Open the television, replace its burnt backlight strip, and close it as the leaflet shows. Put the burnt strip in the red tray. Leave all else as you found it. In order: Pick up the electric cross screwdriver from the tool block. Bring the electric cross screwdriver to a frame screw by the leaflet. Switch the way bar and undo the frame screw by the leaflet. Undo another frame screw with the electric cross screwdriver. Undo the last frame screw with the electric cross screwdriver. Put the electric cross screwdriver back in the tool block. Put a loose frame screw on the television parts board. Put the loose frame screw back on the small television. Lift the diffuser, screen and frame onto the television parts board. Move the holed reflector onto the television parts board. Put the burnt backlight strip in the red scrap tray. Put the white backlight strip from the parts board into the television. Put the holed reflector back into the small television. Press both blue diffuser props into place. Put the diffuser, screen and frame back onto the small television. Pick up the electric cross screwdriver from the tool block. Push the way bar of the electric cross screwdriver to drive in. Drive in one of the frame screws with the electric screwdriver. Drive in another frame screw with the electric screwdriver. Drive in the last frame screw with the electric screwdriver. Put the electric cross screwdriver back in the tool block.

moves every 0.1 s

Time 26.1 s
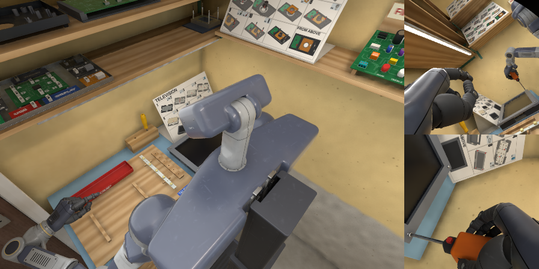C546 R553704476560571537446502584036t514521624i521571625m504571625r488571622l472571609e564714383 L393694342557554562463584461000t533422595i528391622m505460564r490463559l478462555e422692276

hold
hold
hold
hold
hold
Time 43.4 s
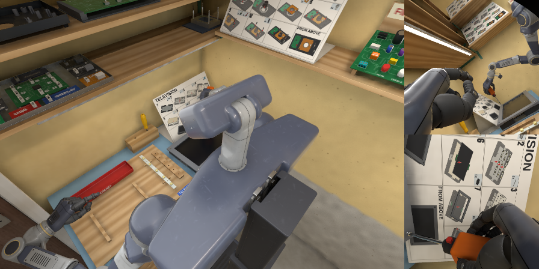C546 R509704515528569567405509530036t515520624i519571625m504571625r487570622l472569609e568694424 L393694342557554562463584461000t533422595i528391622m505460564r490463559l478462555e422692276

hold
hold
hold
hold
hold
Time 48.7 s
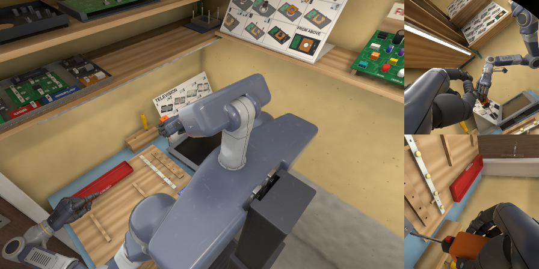C546 R453701448453570553430507429036t517520624i521571626m504571625r488570622l473568609e559697424 L393694342557554561463584460000t533422595i528391622m505460564r490463559l478462555e422692276

hold
R503499498
R504501496
R505502495
R504501495
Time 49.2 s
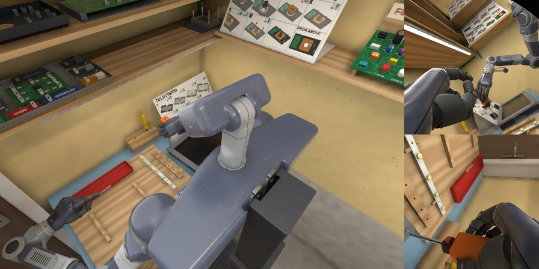C546 R455701446453570553430507429036t515520625i521571625m504571625r487570622l473568609e560698422 L393694342557554561463584460000t533422595i528391622m505460564r490463559l478462555e422692276

R502501496
R499502499
R498502501
R497502501
hold
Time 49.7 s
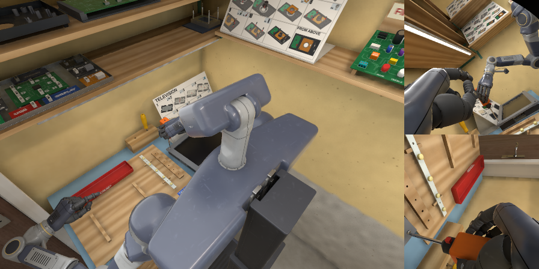C546 R454703446452570553430507429036t515520625i521571625m504571625r487570622l473568609e559698422 L393694342557554561463584460000t533422595i528391622m505460564r490463559l478462555e422692276

hold
hold
R502499499
R502499498
R503499498
R503499498
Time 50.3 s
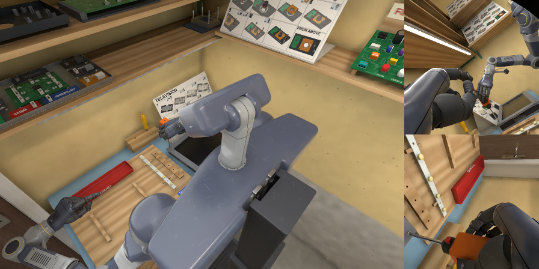C546 R454703446453570553430507429036t515520625i521571625m504571625r487570622l473568609e559699421 L393694342557554561463584460000t533422595i528391622m505460564r490463559l478462555e422692276

hold
hold
hold
R501501499
R501506499
R501509499
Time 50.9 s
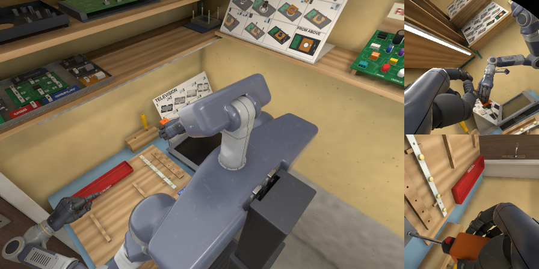C546 R454704445452570553430507429036t514519625i521570625m504570625r487570622l472569609e560699420 L393694342557554561463584460000t533422595i528391622m505460564r490463559l478462555e422692276

R501509500
R501508501t500539486i500482494m501492498r501494498
hold
hold
Rt502540486r501496499
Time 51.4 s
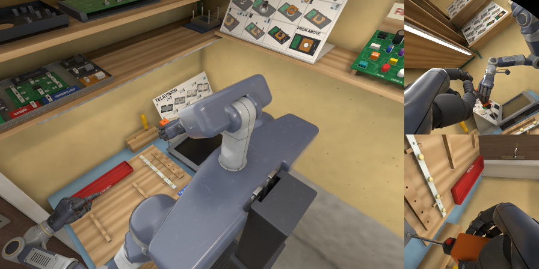C546 R453704445451569554430506429036t512519625i521570625m504570625r487570621l472569609e560700419 L393694342557554562463584461000t533422595i528391622m505460564r490463559l478462555e422692276

hold
R502507502
hold
Rt504539486i499483495m500493498l500496500
hold
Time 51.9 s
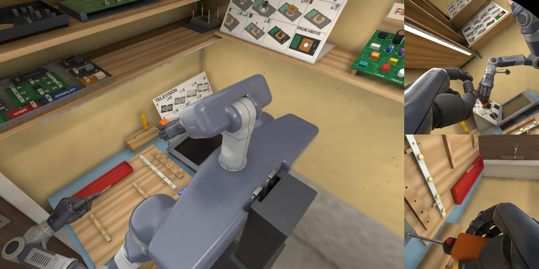C546 R453704445451569554430506429036t512519625i521570625m504571625r488570621l472569609e560700419 L393694342557554562463584461000t533422595i528391622m505460564r490463559l478462555e422692276

hold
hold
hold
hold
hold
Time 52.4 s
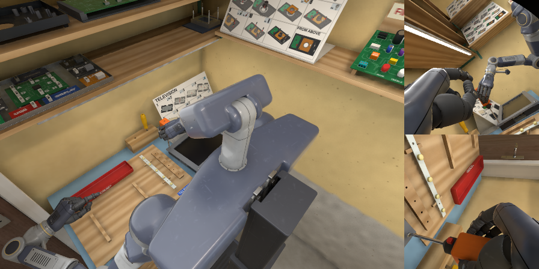C546 R454703445451569554430506429036t512520624i520570625m504571625r487571621l471569609e560700419 L394694342557554562463584461000t533422595i528391622m505460564r490463559l478462555e422692276

Rt505539486i501481495m501492498l501496499
hold
hold
Rt506539486m500490497l501498500
hold
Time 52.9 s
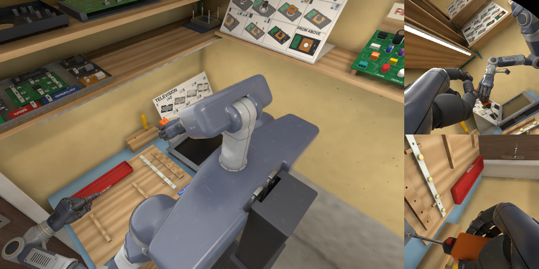C546 R454703445451569554430507429036t512520624i521570625m504571625r488571621l472570609e560700420 L394694342557554562463584461000t533422595i528391622m505460564r490463559l478462555e422692276

R501508502
R501507502
hold
hold
R501507501
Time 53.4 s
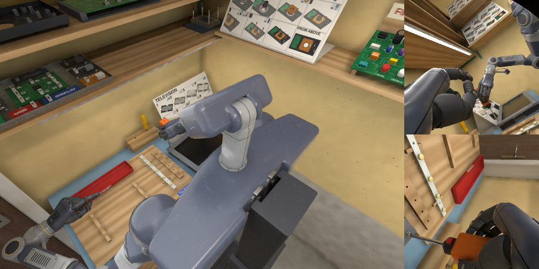C546 R454703445452569554430507429036t513520624i521570625m504571625r488570621l472569609e560700420 L393694342557554562463584461000t533422595i528391622m505460564r490463559l478462555e422692276

hold
hold
R501507501
R501506501499500499500
hold
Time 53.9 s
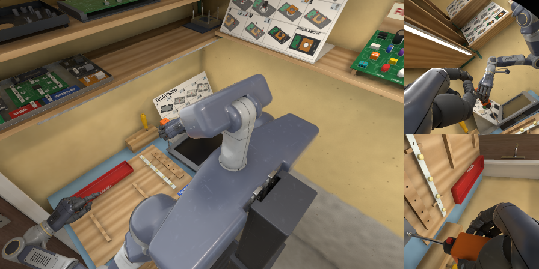C546 R454703445452569554430507429036t514520624i521571625m504571625r488570621l472569609e560700420 L393694342557554562463584460000t533422595i528391622m505460564r490463559l478462555e422692276

R501507501
hold
hold
hold
hold
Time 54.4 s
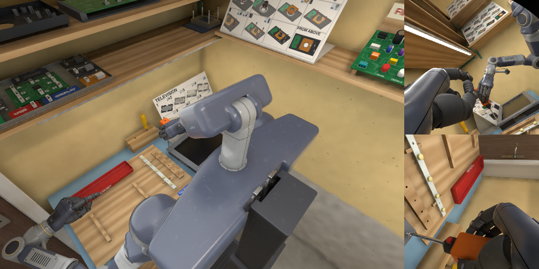C546 R454703445451569554430507429036t514520624i521571625m503571625r488570621l472569609e560700420 L394694342557554562463584461000t533422595i528391622m505460564r490463559l478462555e422692276

hold
hold
hold
hold
Rt504539485i499480494
